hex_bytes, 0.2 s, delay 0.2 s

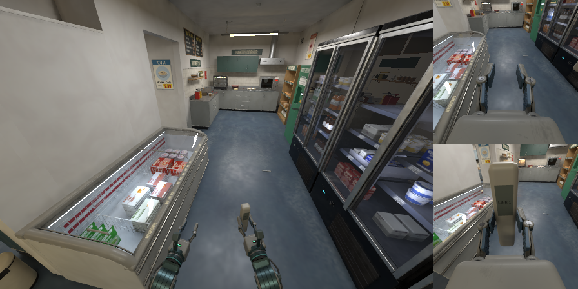R 129 620 417, -17 0 99, 99 0 17, 39. L -122 651 408, 24 10 97, 97 6 -24, 44. Base. Head 0 29. Camera 862, 0 48 88, 100 0 0

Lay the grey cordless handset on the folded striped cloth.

800800800800800800B158008008008008008008BEABF7267B6800800
